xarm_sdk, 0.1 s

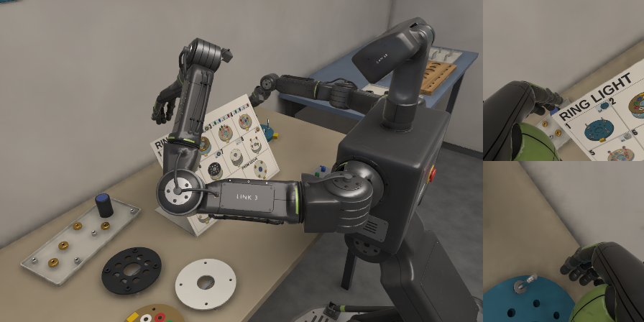R 679 -335 878, 0 0 -100, 94 35 0, 71, tips 15 4 125, 21 90 125, 4 89 125, -12 90 122, -27 92 108. L 502 184 1171, 0 0 -100, -100 0 0, 96, tips 15 12 123, 21 -106 124, 4 -106 125, -13 -107 122, -28 -104 102. Base. Camera -126 781 1614, 50 -67 -55, -81 -58 -2
right.set_servo_cartesian([678.6, -334.6, 877.7, -179.9, 0.0, 110.7])
right.set_gripper_position(625)
right.move_thumb(15.0, 4.1, 124.5)
right.move_index(21.0, 89.7, 125.3)
right.move_middle(4.0, 89.5, 125.4)
right.move_ring(-12.5, 90.3, 121.7)
right.move_little(-27.5, 92.0, 108.2)
left.set_servo_cartesian([501.9, 183.8, 1170.8, 179.9, 0.1, -90.0])
left.set_gripper_position(850)
left.move_thumb(15.0, 12.0, 123.1)
left.move_index(21.1, -105.6, 124.2)
left.move_middle(4.0, -106.2, 125.3)
left.move_ring(-12.6, -106.9, 121.5)
left.move_little(-28.1, -104.4, 102.2)
base.move(0.0, 0.0, 0.0)

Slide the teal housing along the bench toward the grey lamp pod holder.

right.set_servo_cartesian([677.2, -334.0, 872.7, -179.9, 0.0, 110.7])
right.set_gripper_position(623)
right.move_thumb(15.1, 3.8, 124.5)
right.move_middle(4.0, 89.5, 125.3)
right.move_ring(-12.5, 90.2, 121.7)
right.move_little(-27.9, 91.6, 108.7)
left.set_servo_cartesian([501.8, 183.8, 1170.9, 179.8, 0.1, -90.0])
